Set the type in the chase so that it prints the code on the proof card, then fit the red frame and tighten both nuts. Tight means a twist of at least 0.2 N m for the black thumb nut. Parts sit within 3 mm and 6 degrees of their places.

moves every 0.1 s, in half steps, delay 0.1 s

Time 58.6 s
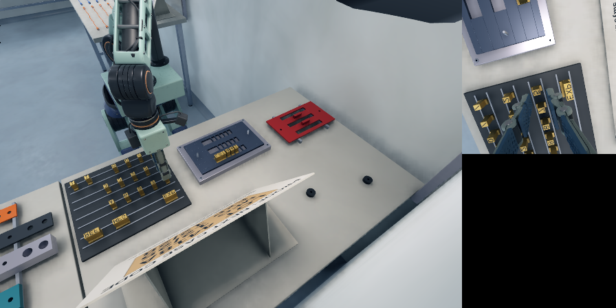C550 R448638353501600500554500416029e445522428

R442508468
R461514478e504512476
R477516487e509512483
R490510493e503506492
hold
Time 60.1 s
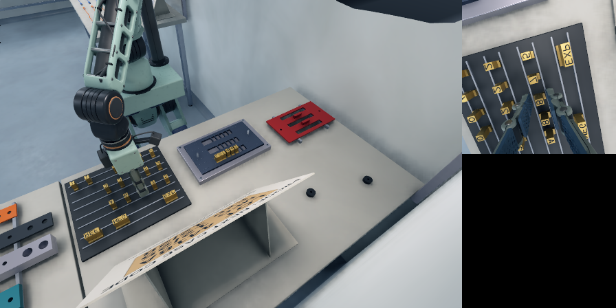C550 R435645345500600500553500415029e445526418

hold
R500502500
R500500500500500500483
hold
R500500500
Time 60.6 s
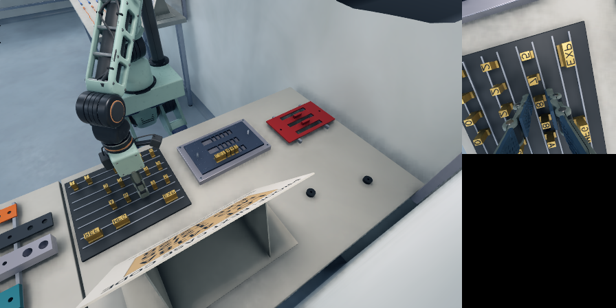C550 R435647345500600500553500415022e446527417

hold
R500496500
R500476500
R502452500500500500497
R510444507
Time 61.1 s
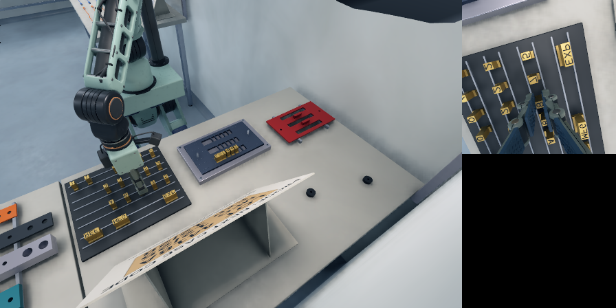C550 R435643345500600500553500415014e445526418

R525450514
R550462527
R570476538
R585490549
R593498552
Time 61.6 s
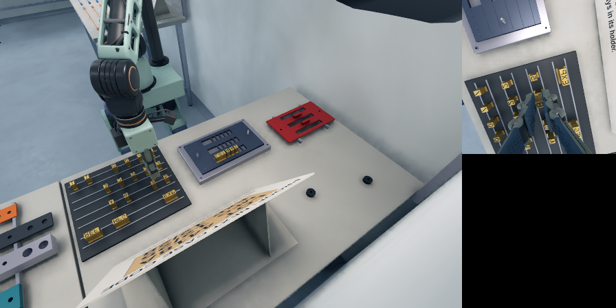C550 R447633352500600500553500415014e444521428

R598500554
R598500554
R598500556e524504539
R598500556e528506538
R596500554
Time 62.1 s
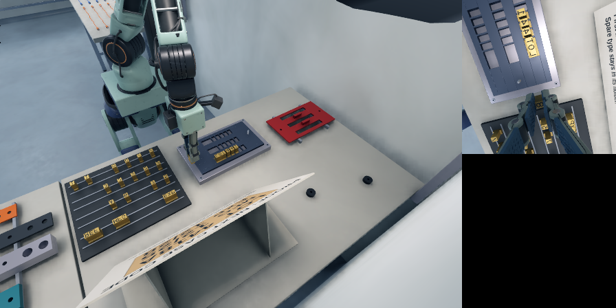C550 R474633367500600500553500415014e449521439

R595500552
R596500554
R591500552
R577502545
R564504534
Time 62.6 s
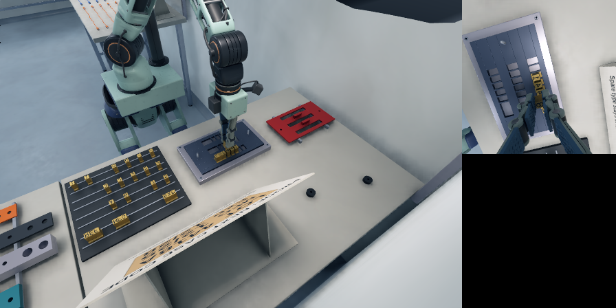C550 R499633381499600500553500415014e457524447

R546508523
R529512516
R512508507
hold
hold
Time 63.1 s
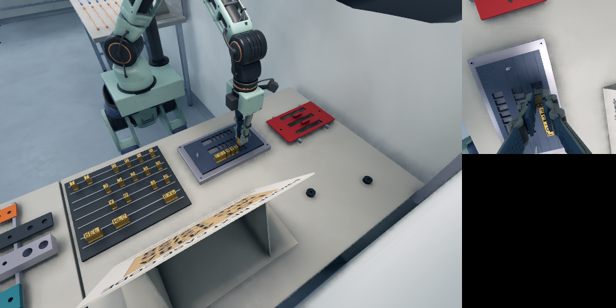C550 R508635385500600500553500415014e462527449

hold
R500512502
R500524504
R500528502
R498526500
